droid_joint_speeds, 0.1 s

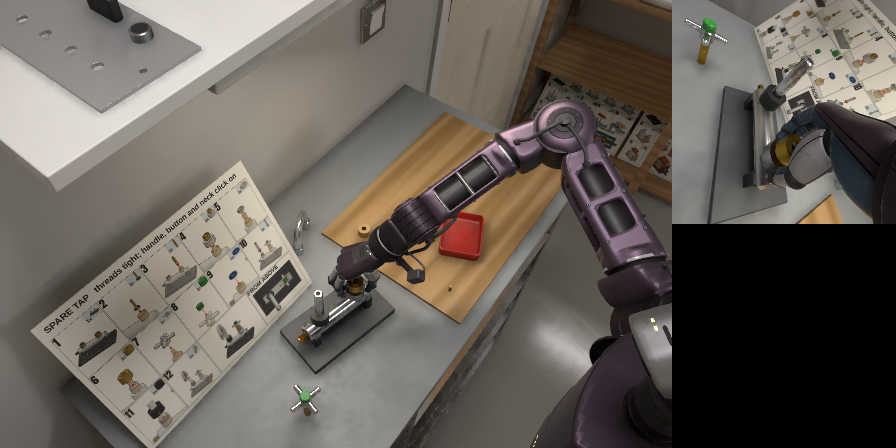R joints 112 38 -125 111 -105 32 -141, 499 -55 87, -1 0 -100, 72 69 -1, 34, tips 12 15 105, 19 62 106, 4 62 105, -8 34 48, -18 34 43. Torso joints 692. Base. Camera 194 365 965, 39 -47 -79, -78 -63 -1

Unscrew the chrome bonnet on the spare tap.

[-0.18, -0.25, 0.30, 0.28, -0.84, 1.33, 2.19, 0.41, 0.003, -0.016, -0.002, -0.002, 0.014, -0.001, 0.010, 0.035, -0.001, 0.000, -0.008, 0.020, -0.006, -0.002, 0.022, 0.001, 0.000, 0.000, 0.00]
